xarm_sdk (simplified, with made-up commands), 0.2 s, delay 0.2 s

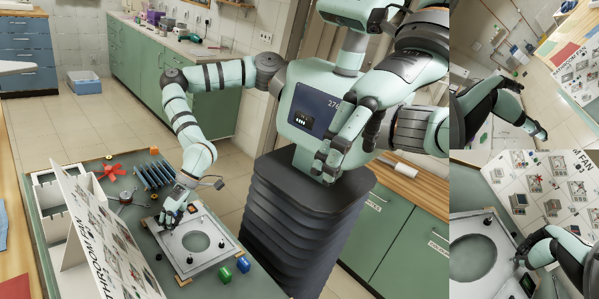R 461 -109 917, 0 0 -100, 98 18 0, 8, tips 13 29 104, 18 50 105, 3 49 106. L 511 267 1368, 0 0 -100, -100 0 0, 81, tips 13 10 103, 18 -89 104, 3 -90 105. Base. Camera 797 367 1512, -62 -60 -51, -75 65 14
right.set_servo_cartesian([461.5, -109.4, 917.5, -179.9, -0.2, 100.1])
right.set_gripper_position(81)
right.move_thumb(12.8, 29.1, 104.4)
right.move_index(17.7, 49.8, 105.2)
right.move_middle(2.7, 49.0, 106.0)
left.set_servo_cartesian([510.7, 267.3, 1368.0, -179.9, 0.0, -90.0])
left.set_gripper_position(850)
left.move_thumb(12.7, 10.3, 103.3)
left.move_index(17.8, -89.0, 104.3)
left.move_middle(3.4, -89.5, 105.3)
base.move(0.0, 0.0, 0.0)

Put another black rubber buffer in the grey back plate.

right.set_servo_cartesian([461.8, -109.6, 912.3, -179.9, -0.2, 100.1])
right.set_gripper_position(0)
right.move_thumb(12.4, 37.2, 102.1)
right.move_index(17.3, 45.2, 103.8)
right.move_middle(4.0, 44.1, 103.4)
left.set_servo_cartesian([510.8, 267.3, 1367.9, -179.8, 0.0, -90.0])
